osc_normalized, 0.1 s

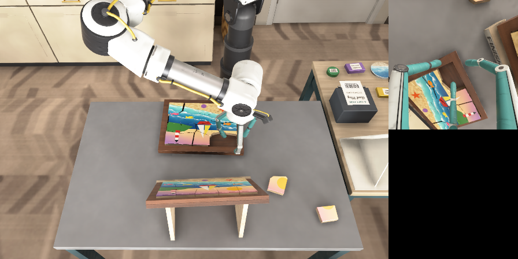R 380 -301 882, -1 0 -100, -2 -100 0, 64, tips 0 -39 199, 34 19 199, -33 19 199. Base. Camera 767 -687 1734, -48 29 -83, 53 85 -2

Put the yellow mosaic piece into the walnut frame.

[0.096, 0.089, 0.001, 0.000, -0.004, -0.074, 0.23, 0.000, -0.006, 0.000, 0.000, 0.000, 0.000, -0.006, 0.003, 0.000, 0.000, 0.000, 0.000]
